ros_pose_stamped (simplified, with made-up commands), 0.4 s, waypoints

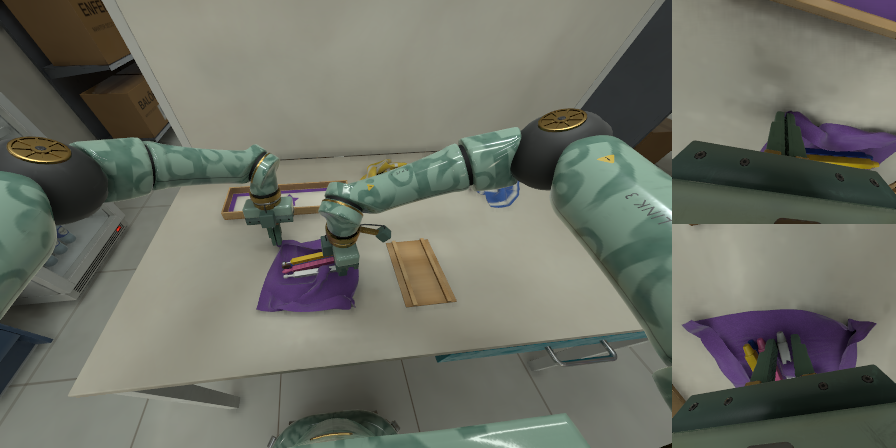R 458 -49 819, 0 0 -100, -100 -10 0, 21. L 554 115 822, -18 0 -98, 1 -100 0, 2. Base. Head -6 49. Camera 169 -8 1310, 66 -6 -75, -10 -100 0
right_pose: {position: {x: 0.4579, y: -0.0494, z: 0.8191}, orientation: {x: -0.740, y: 0.672, z: 0.001, w: 0.000}}
right_gripper: {position: 0.0209}
left_pose: {position: {x: 0.5538, y: 0.1149, z: 0.8223}, orientation: {x: 0.996, y: 0.003, z: -0.090, w: 0.000}}
left_gripper: {position: 0.0019}
base: {forward: 0.0000, left: 0.0000, turn_left: 0.000}
head: {pan: -0.097, tilt: 0.850}

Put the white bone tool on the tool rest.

right_pose: {position: {x: 0.4588, y: -0.0494, z: 0.8162}, orientation: {x: -0.743, y: 0.669, z: -0.003, w: 0.003}}
right_gripper: {position: 0.0000}
left_pose: {position: {x: 0.5538, y: 0.1149, z: 0.8222}, orientation: {x: 0.996, y: 0.003, z: -0.090, w: 0.000}}
left_gripper: {position: 0.0052}
base: {forward: 0.0000, left: 0.0001, turn_left: 0.000}
